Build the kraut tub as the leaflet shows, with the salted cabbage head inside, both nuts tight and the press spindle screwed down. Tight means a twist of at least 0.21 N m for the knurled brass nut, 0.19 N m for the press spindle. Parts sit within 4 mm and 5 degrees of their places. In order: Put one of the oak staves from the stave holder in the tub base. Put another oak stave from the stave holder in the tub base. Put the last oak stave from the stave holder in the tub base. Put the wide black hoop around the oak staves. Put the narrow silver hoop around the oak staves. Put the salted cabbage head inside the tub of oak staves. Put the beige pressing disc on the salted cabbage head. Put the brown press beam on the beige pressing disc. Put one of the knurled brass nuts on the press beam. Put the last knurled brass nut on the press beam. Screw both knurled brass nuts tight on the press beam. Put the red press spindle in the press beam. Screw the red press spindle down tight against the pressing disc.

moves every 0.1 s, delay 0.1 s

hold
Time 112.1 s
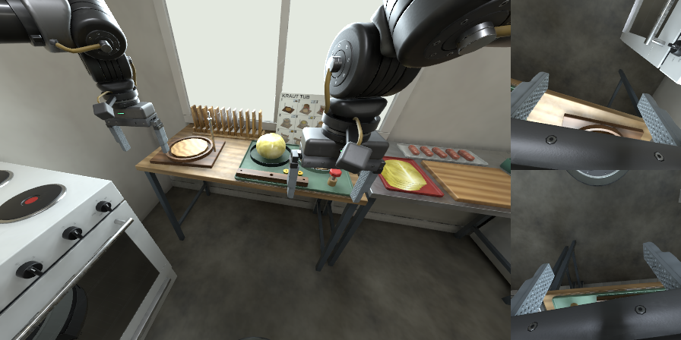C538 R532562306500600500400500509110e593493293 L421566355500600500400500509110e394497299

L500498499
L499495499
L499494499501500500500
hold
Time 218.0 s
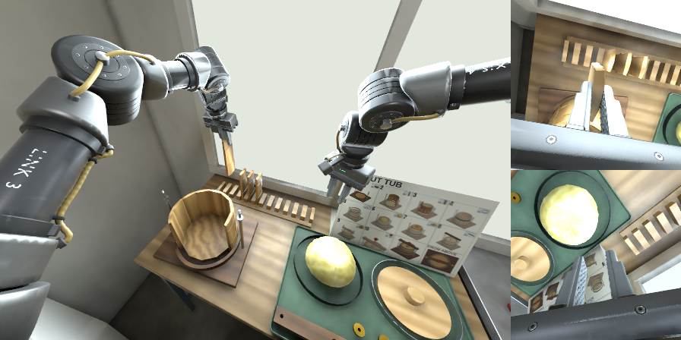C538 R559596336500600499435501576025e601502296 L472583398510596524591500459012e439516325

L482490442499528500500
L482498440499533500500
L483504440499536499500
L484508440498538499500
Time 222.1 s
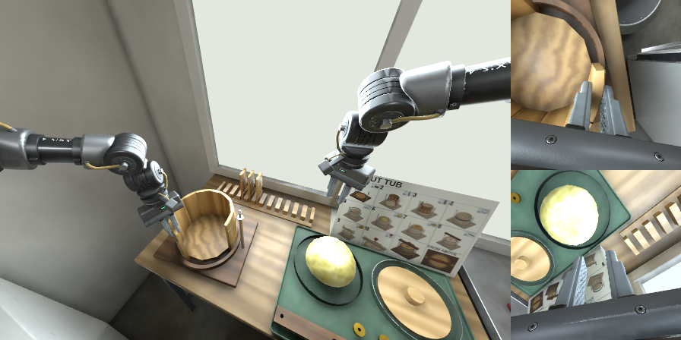C538 R559595336501600499435501576025e601502296 L434629328517597481427499432012e376536309

hold
hold
hold
hold
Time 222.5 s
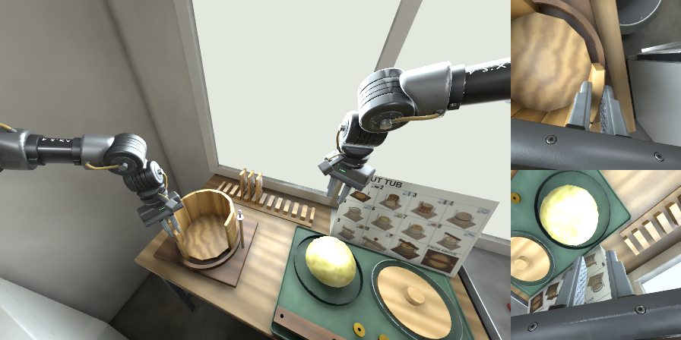C538 R559595336501600499435501576025e601502296 L434629327517597481427499432012e376536309

hold
L500500500500500500515
L500500500500500500514
hold
L500500500
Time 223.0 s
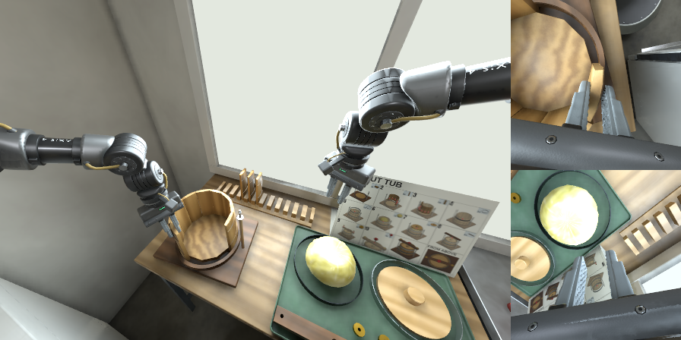C538 R559595336501600499435501576025e601502296 L434629328517597481427499432023e376536309

L500499500
L500495500
L501489500500500500504
L502481503500499500500
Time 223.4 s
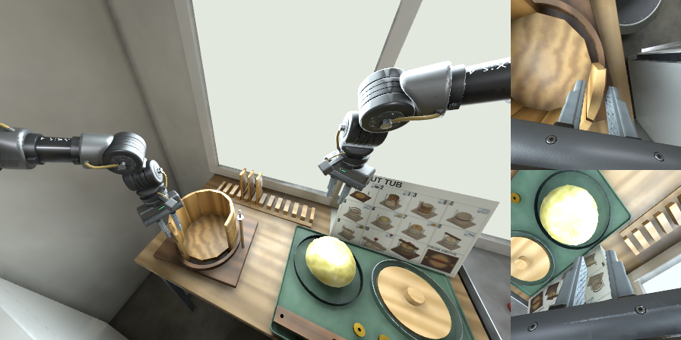C538 R559595336501600499435501576025e601502296 L434628328517597481427499432026e375535309

L504475506500496500500
L511478515500489500500
L519484526500481500500
L527487537500474500500
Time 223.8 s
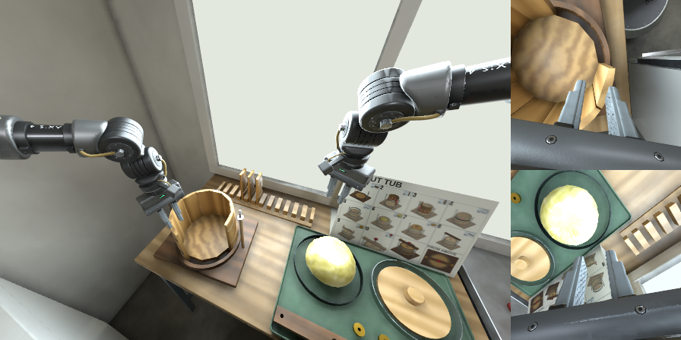C538 R559595336501600499435501576025e601502296 L437619333519597483436500424026e376531308

L531487543500469500500
L533487547500466500500e526496517
L533489548501464500500e529497518
L534493548501463500500
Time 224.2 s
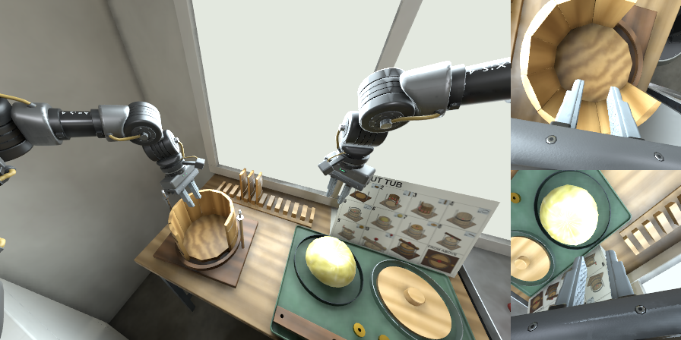C538 R559595336501600499435501576025e601502296 L450613351525597493477499403030e386529315

L534497548501464500500
L533502550501463500500
L532505551501463500500
L531508550501464500500
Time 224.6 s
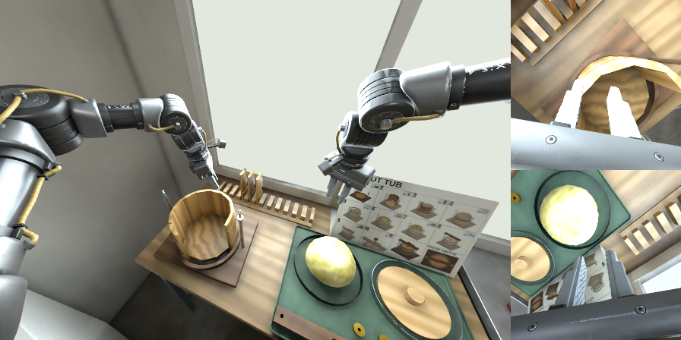C538 R559596336501600499435501576025e601502296 L464613372524597507530499405030e401531323

L531510549501464500500
L530511547501465501500
L530513546501466501500
L526513541502470501500
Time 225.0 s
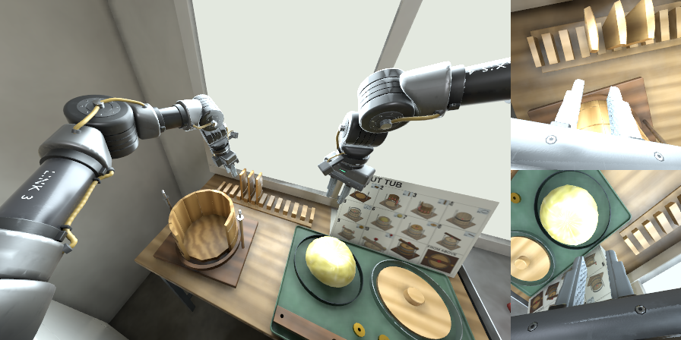C538 R559596336501600499435501576025e601502296 L477617392518597518573499432030e424537331

L520512533502475501500
L513508523501482501500
L508504514501489500500
L504501508501495500500
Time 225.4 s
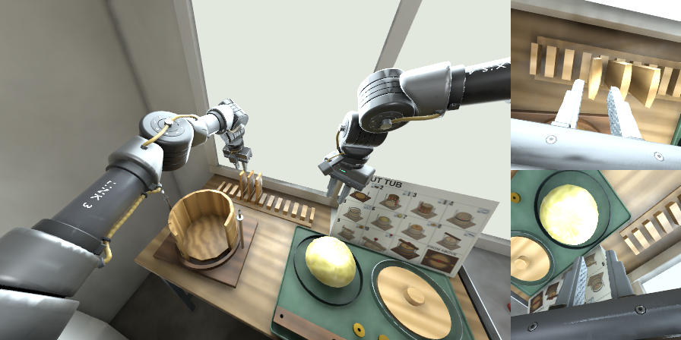C538 R559596336500600499435501576025e601502296 L485621404510597522591500459030e452546332

L500501503501498500500
hold
L499500501
hold
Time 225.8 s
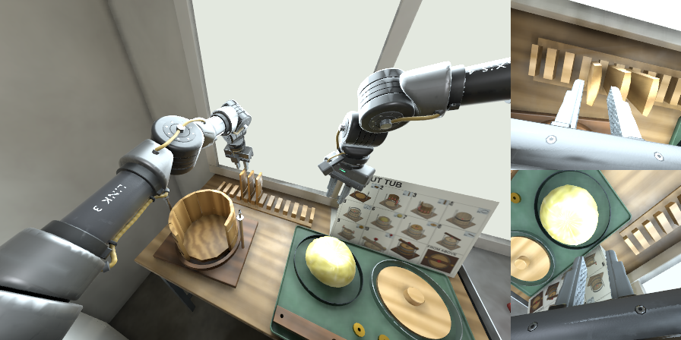C538 R559596336501600499435501576025e601502296 L486621406510597524593500462030e457548331

hold
L500504500
L500510500
L500518500
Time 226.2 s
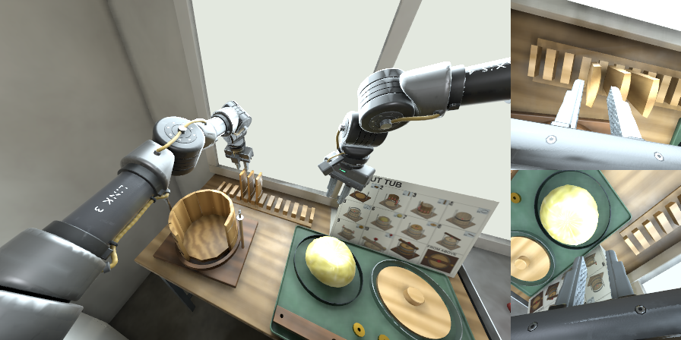C538 R559596336500600499435501576025e601502296 L486623406510597524593500462030e457549331

L500522500
L501519500
L501513500500500501470
hold
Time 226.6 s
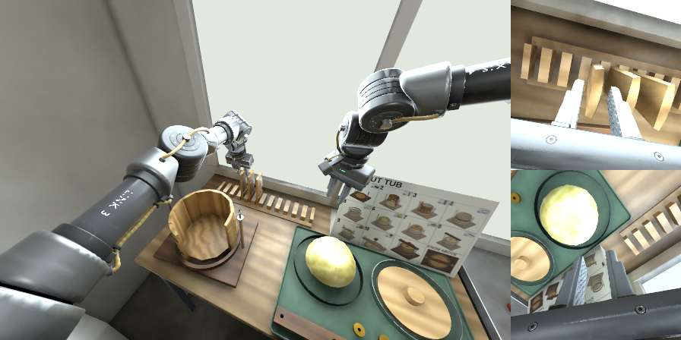C538 R559596336501600499435501576025e601502296 L486631406510597524593500462030e458554331

L500502500
hold
hold
hold
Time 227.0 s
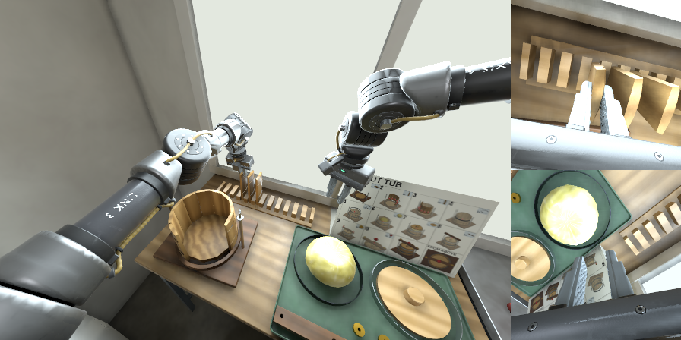C538 R559596336500600499435501576025e601502296 L486632406509597524593501462012e460556331

L500498500
L500493499
L500484499
L499469500
L499456499
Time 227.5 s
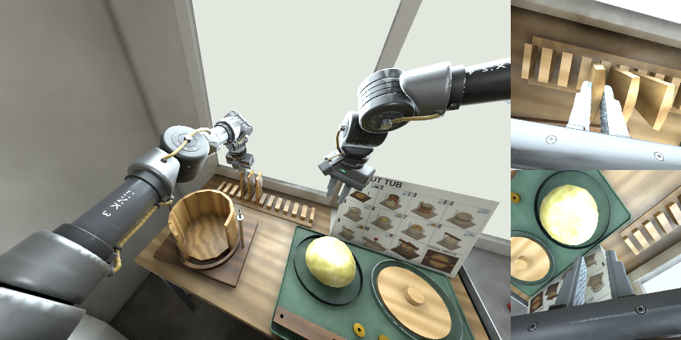C538 R559596336500600499435501576025e601502296 L486629406509597524593501462012e459553331

L500444499
L501439498
L498439492e490455493
L494442484e470451494
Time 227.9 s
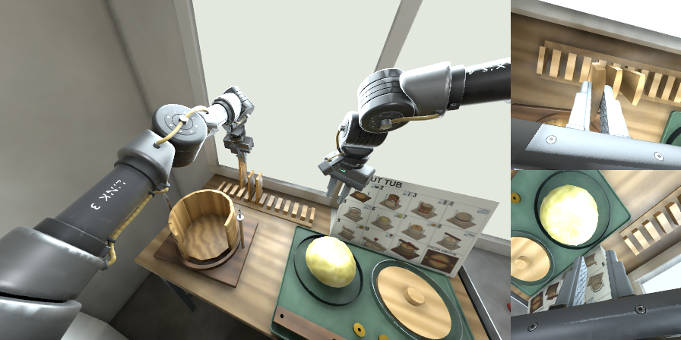C538 R559596336501600499435501576025e601502296 L486607406509597524593500462012e461540329

L487448472500501499500e452452495
L483454463500504499500e441453491
L479466454500511500500e432458485
L477480447499518500500e431466481
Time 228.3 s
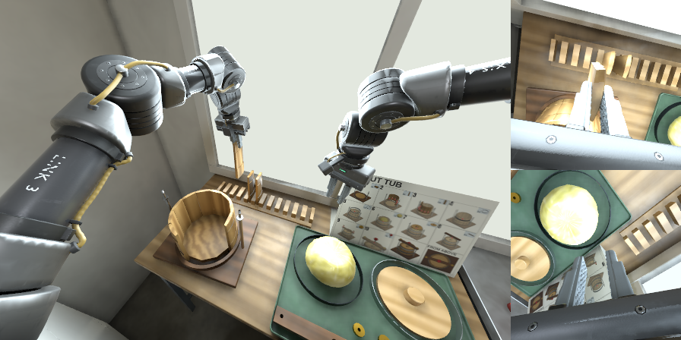C538 R559596336500600499435501576025e601502296 L482585395510596524592501460012e442519326

L476491443499525500500e431478480
L475498443499529500500e435490481
L474504443499531499500e439498481
L474508443498532499500
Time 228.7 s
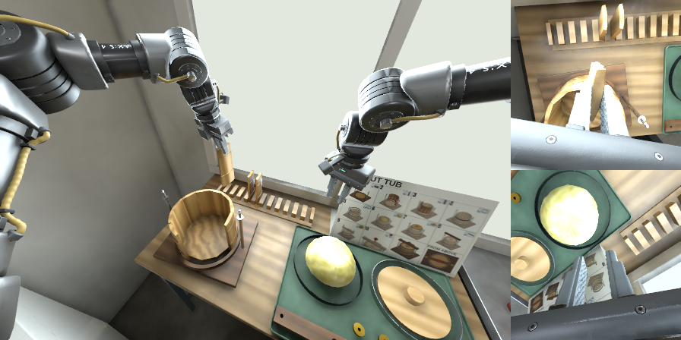C538 R559595336500600499435501576025e601502296 L472579372516596521574502432012e413509318

L475512442499532500500
L475515442499532500500
L475519444499531500500
L476522446499531500500
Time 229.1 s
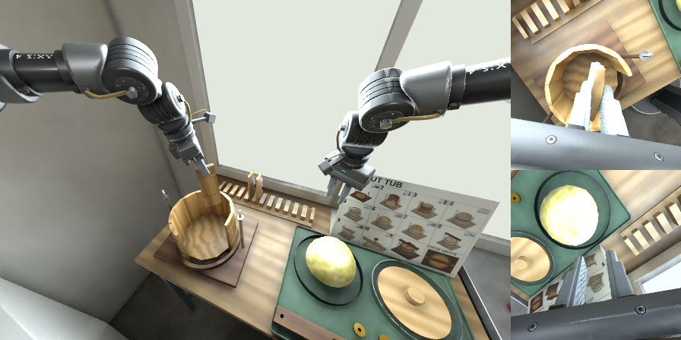C538 R559595336500600499435501576025e601502296 L461584348524597511536501407012e391511309

L476525446499531500500
L476527447499531500500
L479529453499527500500
L483532463499522500500
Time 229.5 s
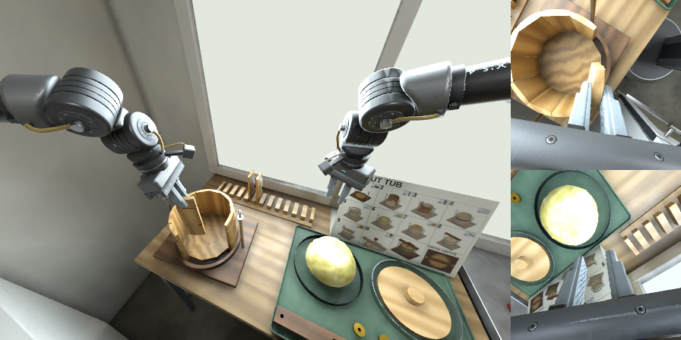C538 R559595336500600499435501576025e601502296 L451594325526597499492501400012e376519302

L490538480499513500500
L496542495500506500500
L500539506e503519512
L501532511500500500500
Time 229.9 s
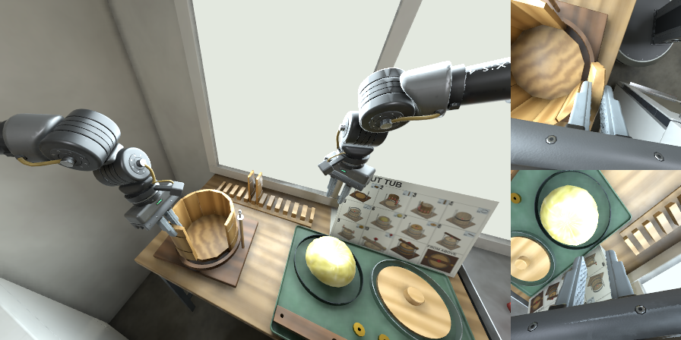C538 R559595336501600499435501576025e601502296 L446607316525597493471501404012e371529303

L500523508
L500517503
L500509501
hold
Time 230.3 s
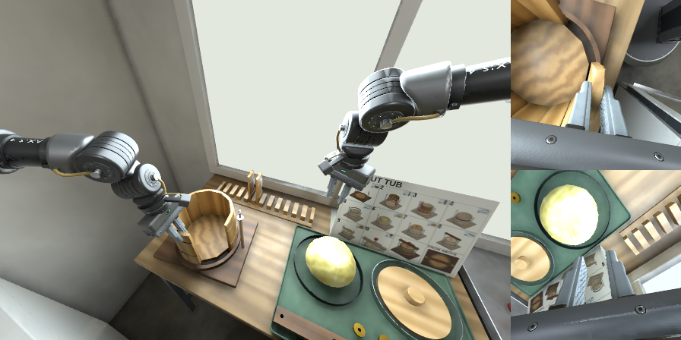C538 R559595336500600499435501576025e601502296 L446621319525597493470501404012e373535306

hold
hold
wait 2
L499501501
L498503502
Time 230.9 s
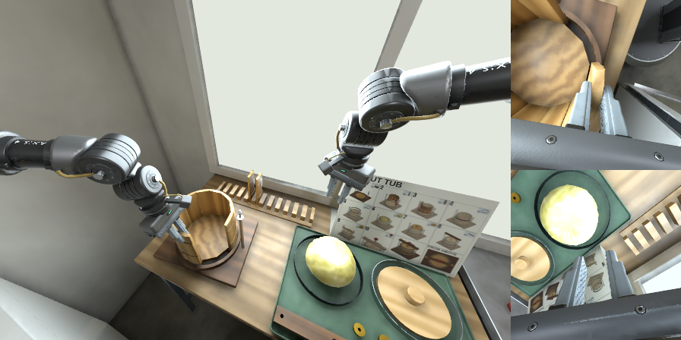C538 R559595336501600499435501576025e601502296 L446621319525597493471501404012e373536306

L497504502
L498505501
L499505500
L500505500
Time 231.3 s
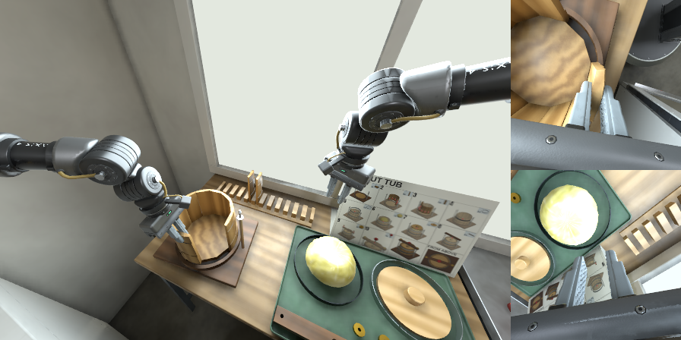C538 R559595336501600499435501576025e601502296 L445623320525597493471501404012e372537306

L500505500
L500506500
L500506501
L500505501
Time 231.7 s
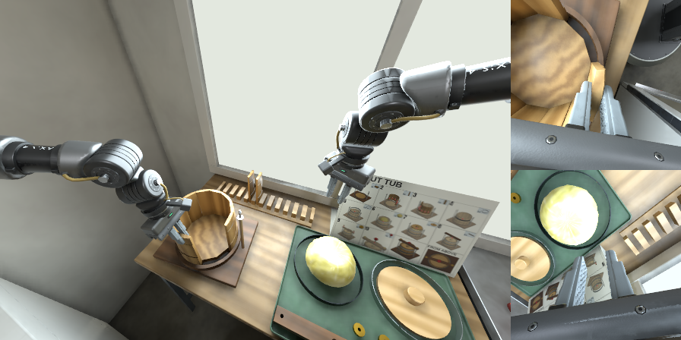C538 R559595336500600499435501576025e601502296 L445626320525597493471501404012e372538307

L500505500
L500505500
L500505500
L500505501
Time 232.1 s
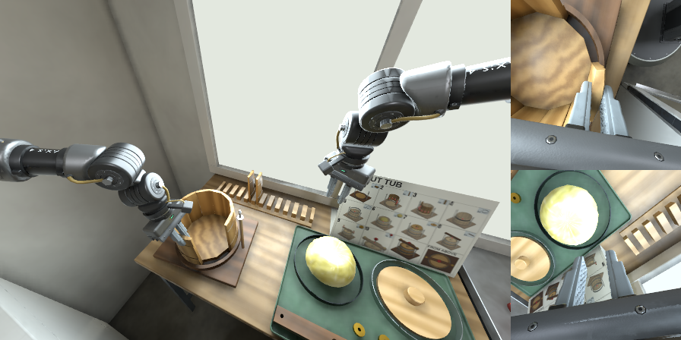C538 R559595336501600499435501576025e601502296 L445628320525597493471501404012e373540308

L500505501
L500500500
hold
hold
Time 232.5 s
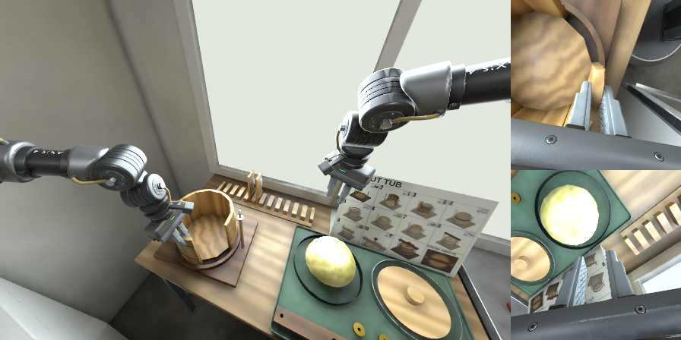C538 R559595336500600499435501576025e601502296 L445629321524597493471501404012e373541308

hold
hold
hold
L500500500500500500515
L500500500500500500514
